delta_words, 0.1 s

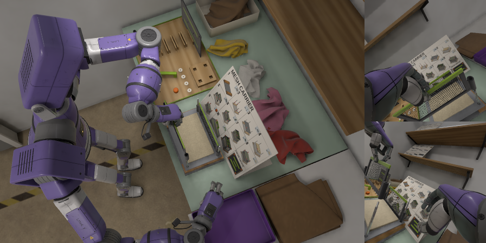R 50 1179 157, 10 84 54, 55 -50 67, 34, tips 15 23 124, 24 71 125, 6 71 125, -10 40 66. L -87 1102 404, 6 100 2, -93 6 -36, 0, tips 15 -40 124, 24 -54 125, 6 -54 125, -10 -42 56. Base. Camera 1414, -5 94 35, 100 5 0

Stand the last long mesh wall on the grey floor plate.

R right 0 open 1t500499500i500500500m500500500r500500500 L left 1 down 2 near 2 tipaway 0t506460475i495520489m498521487r500501500 B500500500
